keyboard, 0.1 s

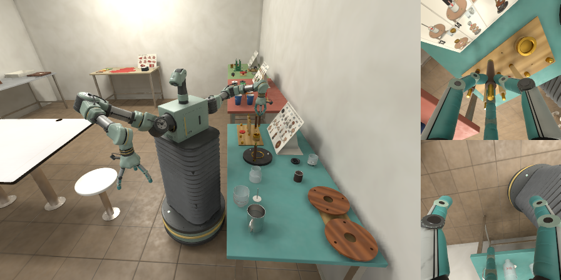R -397 647 759, 0 100 0, 68 0 73, 142, tips 0 -82 147, 71 41 147, -71 41 147. L 390 679 1566, 0 100 0, -20 0 -98, 13, tips 0 14 145, 13 -7 145, -13 -7 145. Base. Camera 867, -2 50 86, 100 4 0

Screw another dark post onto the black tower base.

L> d6 s12 q4 x13
